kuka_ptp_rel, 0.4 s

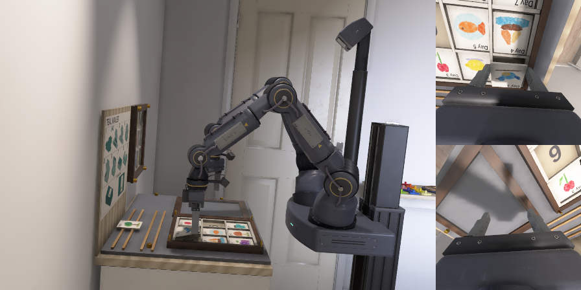R joints -39 43 -28 93 -1 53 51, 483 -77 959, 0 0 -100, 57 82 0, 81. L joints -15 45 -30 86 1 52 -7, 528 254 910, -2 0 -100, -1 100 0, 76. Torso joints 536. Base. Camera 521 1636 1332, -3 -99 -11, -100 2 8

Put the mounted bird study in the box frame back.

L: PTP_REL {A1 0.23, A2 0.14, A3 0.08, A4 0.58, A5 0.02, A6 -0.78, A7 -0.14}
L: GRIP(71.6)
